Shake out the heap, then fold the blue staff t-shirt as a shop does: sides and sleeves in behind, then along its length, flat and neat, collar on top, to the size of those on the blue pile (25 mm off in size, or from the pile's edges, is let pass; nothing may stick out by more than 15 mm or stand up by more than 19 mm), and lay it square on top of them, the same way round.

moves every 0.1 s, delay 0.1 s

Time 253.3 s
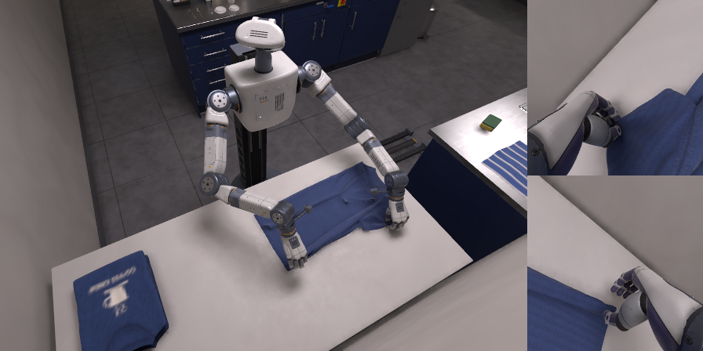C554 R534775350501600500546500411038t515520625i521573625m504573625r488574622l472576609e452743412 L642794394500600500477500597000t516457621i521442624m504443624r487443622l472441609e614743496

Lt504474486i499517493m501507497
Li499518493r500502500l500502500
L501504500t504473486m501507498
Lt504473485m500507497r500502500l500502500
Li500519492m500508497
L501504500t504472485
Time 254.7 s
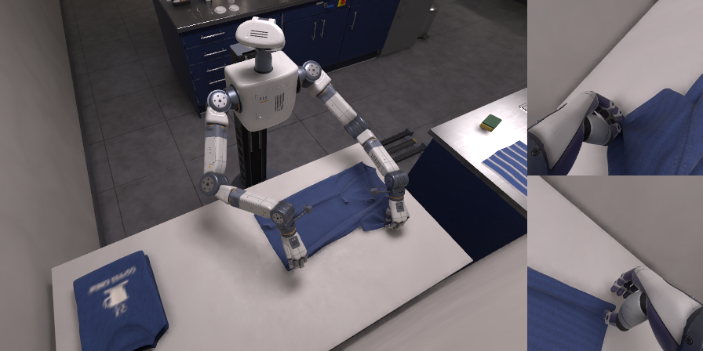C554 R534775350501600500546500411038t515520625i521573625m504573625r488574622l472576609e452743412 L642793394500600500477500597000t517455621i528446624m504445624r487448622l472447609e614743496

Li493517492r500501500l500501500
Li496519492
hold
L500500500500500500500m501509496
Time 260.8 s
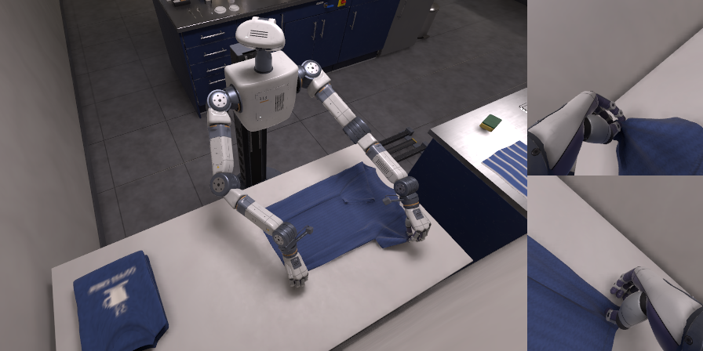C554 R536793337500600500546500411028t515526624i521569625m504569625r488569622l472571609e462744413 L656780371511595471468531590000t517453622i529446625m503446625r487451622l472449609e606731478

Rt501511498i500495499m500497499r500498500l500498500
Rt500500501i500500501m500499500r500498500
Rt501507498i500496499m500497499r500498500l500498500
Rt500497501i500501501m500500501r500498500
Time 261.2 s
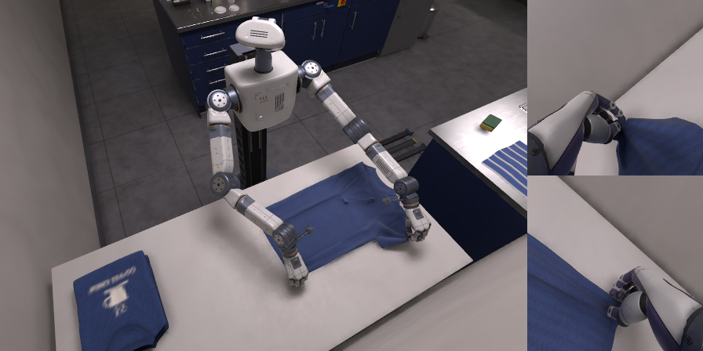C554 R536793337500600500546500411015t515534623i521564625m504565625r488563622l472565609e462744413 L656780371511595471468531590000t517453622i529446625m503446625r487451622l472449609e606731478

Rt500504499i500497499m500498500r500498500l500498500
Rt500497501i500501500m500501500
Rt501510497i500493498m500497499l500499500
Rt502520492i500489496m500494498
Rt503523491i499487496m500493498
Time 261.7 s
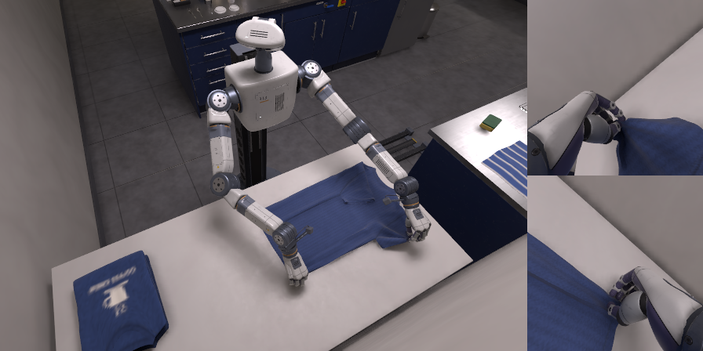C554 R536793337500600500546500411006t516540621i521559624m504563624r488560622l472562609e462744413 L656780371511595471468531590000t517453622i529446625m503446625r487451622l472449609e606731478

R500502499t503521490i499488496m500493498r500498500l500498500
Ri499487495
Rt503517491i500486495m500496499r500497500l500497500
R500503500t502514493i500487496r500497500l500497500
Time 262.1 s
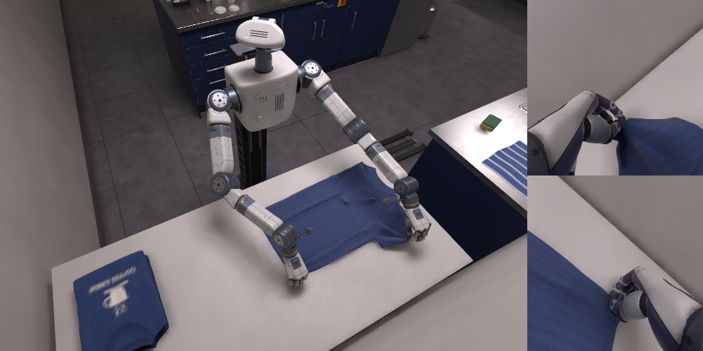C554 R536794337500600500546500411000t516547620i521558624m504557623r488558622l472560609e462744413 L656780371511595471468531590000t517453622i529446625m503446625r487451622l472449609e606731478

R500503500t502510496i499489497m500498500
Rt501507498i499492498r500498500l501498500
R500504500t502511496i499489497m501498500r500498500
Rl500498500
Rt503520490i499484494m501494498r500498500
Rt504525486i499481492m500493497l500498500
R500504500m500493497
Rt504525486r500499500
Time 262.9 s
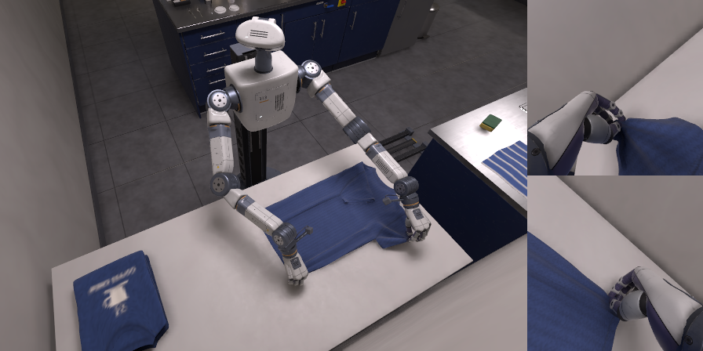C554 R536793337500600499546500411000t516547621i522557625m504556624r488553622l472556609e462744413 L656780371511595471468531590000t517453622i529446625m503446625r487451622l472449609e606731478

Rt503525486m500493497l500499500
Ri495481492r500499500
Rm501492497r500499500l500499500
Rt504525486r500499500l500499500
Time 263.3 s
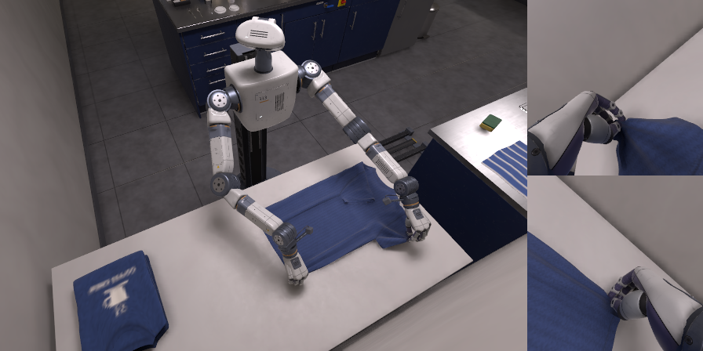C554 R536793337500600500546500411000t514549620i519557625m503555624r488552622l472554609e462744413 L656780371511595471468531590000t517453622i529446625m503446625r487451622l472449609e606731478

R498504500i502479491
Rm501491496r500499500l500499500
Rt506525485
hold
hold
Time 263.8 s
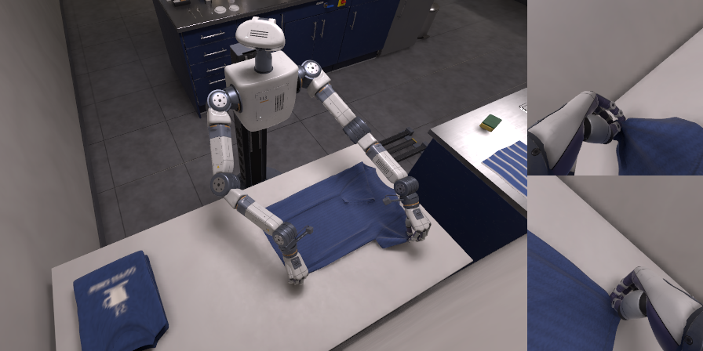C554 R536793337500600500546500411000t513548621i517557625m502556624r488551622l472553609e462744413 L656780371511595471468531590000t517453622i529446625m503446625r487451622l472449609e606731478

hold
R498501499 L500500499
R498497498 L500499500501500500500
R499493497 L499497501
R500490498 L499495502501500501500
R499488499 L499494503501500501500
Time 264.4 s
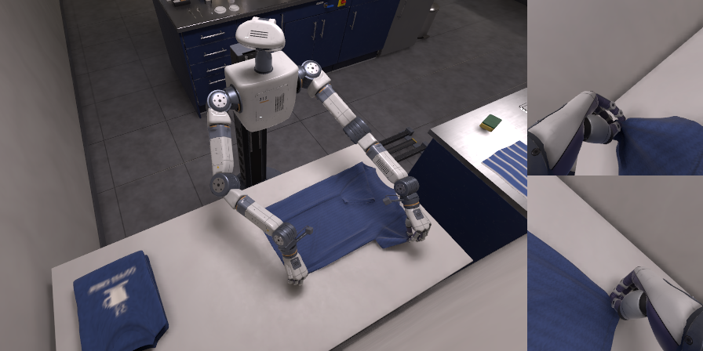C554 R536792336500600500546500411000t513548621i517557625m502556624r488551622l472553609e462743412 L655779371510595472469530590000t517453622i529446625m503446625r487451622l472449609e607731479

R499488499 L499491503501500501500
R499489499 L498490504502500501500
R499490500 L497488506
R498490502499500499500 L496485509502500501500
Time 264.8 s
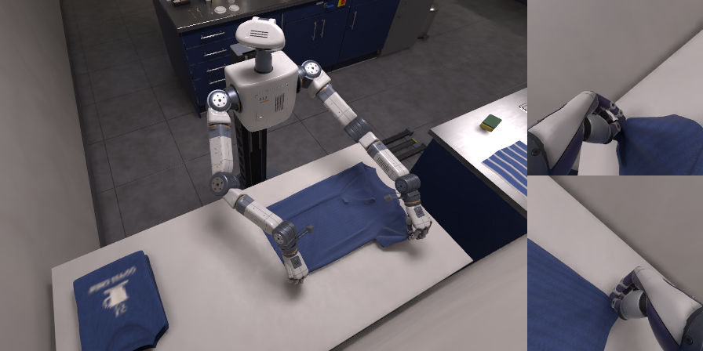C554 R536788336500600500546500411000t513548621i517557625m503556624r488551622l472553609e461742412 L655776372509596473468528590000t517453622i529446625m503446625r487451622l472449609e609732481

R498489504 L495480513503499501500
R496490507498500499500 L493475517503499501500
R495490508498500499500 L491473520503499501500
R495491509498500499500 L490475523503500501500r500501500
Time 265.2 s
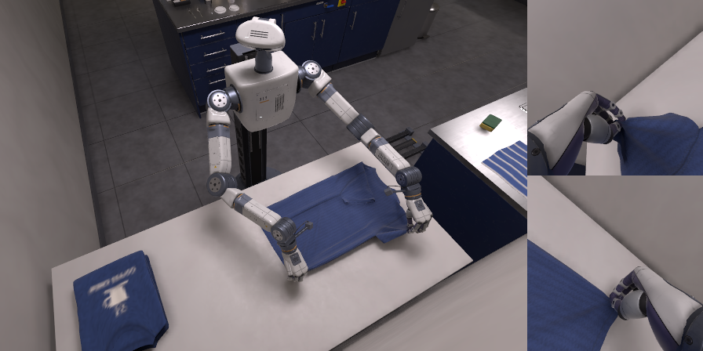C554 R535783337501600498546498411000t513548621i517557625m503556624r488551622l472553609e458742411 L653768377508597477467525591000t517453622i529446625m503446625r487451622l472449609e613734487

R495492510498500499500 L489476524503500501500e516502523
R495493511497500499500 L488480526501499501500e516503526
R495493511497500498500 L487482528
R494494512496500498500 L486484530499499500500
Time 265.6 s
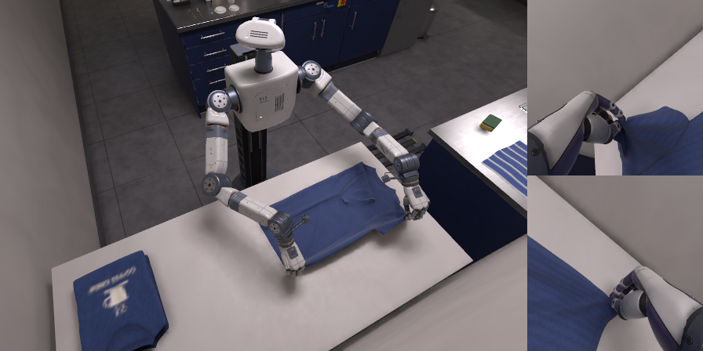C554 R533780341502600495546494411000t513548621i517557625m503556624r488551622l472553609e452744412 L648759387508598480466522591000t517453622i529446625m503446625r487451622l472449609e619736497

R493495514496500498500 L485484533499499500500
R493495515496500498500 L484486534499499500500
R493495514496500498500 L484489535
R493498514496500498500 L484493534499499500500
